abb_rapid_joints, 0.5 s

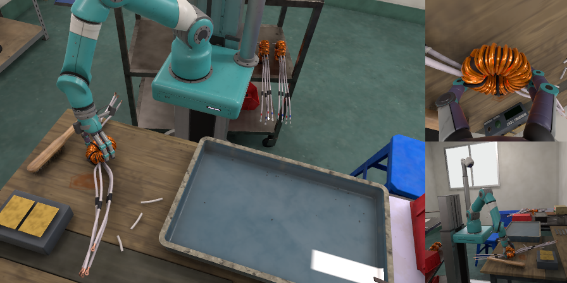R joints 38 46 110 35 33 -152, 406 -174 32, 23 24 -94, 36 88 31, 85, tips 0 -50 123, 10 51 124, -10 48 123. Torso joints 530. Camera 930 260 839, -64 -11 -76, -26 96 8
MoveAbsJ [37.8,46.2,110.3,34.9,32.9,-152.2], vmax, fine, tool0;
g_MoveTo 85.2;
Set_thumb [0.0,-49.9,122.6];
Set_index [9.7,51.5,123.6];
Set_middle [-9.7,48.1,123.5];
Set_torso [530.0];

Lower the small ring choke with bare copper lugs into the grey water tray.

MoveAbsJ [37.6,38.0,111.1,24.9,39.5,-144.4], vmax, fine, tool0;
g_MoveTo 70.3;
Set_thumb [0.0,-10.8,118.2];
Set_index [9.7,17.3,122.6];
Set_middle [-9.7,16.9,122.0];
